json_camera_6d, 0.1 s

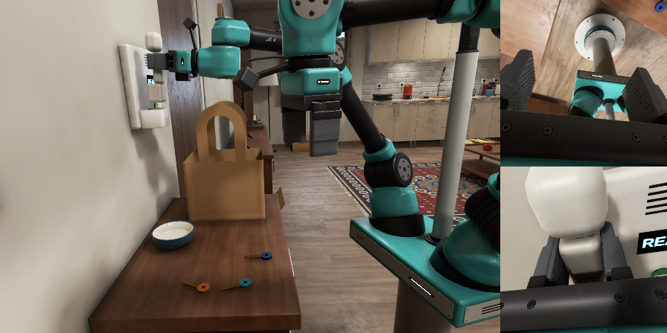R -256 -282 803, -100 -3 2, 3 -27 96, 34. L 88 -40 458, 5 96 27, -24 -25 94, 94. Camera 429, -5 -96 -27
{"right": {"position": [-0.256, -0.282, 0.803], "rotation": [0.024, -0.961, -0.274, 0.027, -0.274, 0.961], "gripper": 0.034}, "left": {"position": [0.088, -0.040, 0.458], "rotation": [-0.970, 0.108, -0.219, -0.239, -0.253, 0.937], "gripper": 0.094}}

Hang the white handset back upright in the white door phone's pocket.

{"right": {"position": [-0.260, -0.281, 0.804], "rotation": [0.024, -0.961, -0.274, 0.027, -0.274, 0.961], "gripper": 0.000}, "left": {"position": [0.088, -0.040, 0.458], "rotation": [-0.970, 0.109, -0.219, -0.240, -0.253, 0.937], "gripper": 0.094}}
